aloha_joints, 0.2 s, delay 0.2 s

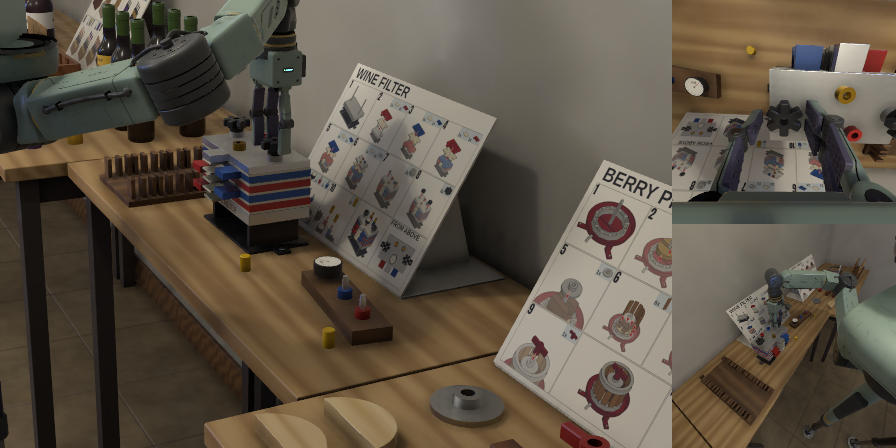R joints 43 105 -70 117 -67 100 -131, 603 127 186, 0 0 -100, -49 87 0, 54. Torso joints 592. Base. Camera 664 -1549 655, 2 94 -34, 100 -1 3
[0.751, 1.830, -1.225, 2.038, -1.178, 1.749, -2.289, 0.45, 0.592, 0.000, 0.000, 0.000]

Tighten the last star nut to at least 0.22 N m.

[0.751, 1.830, -1.224, 2.038, -1.178, 1.750, -2.289, 0.35, 0.592, 0.000, 0.000, 0.000]
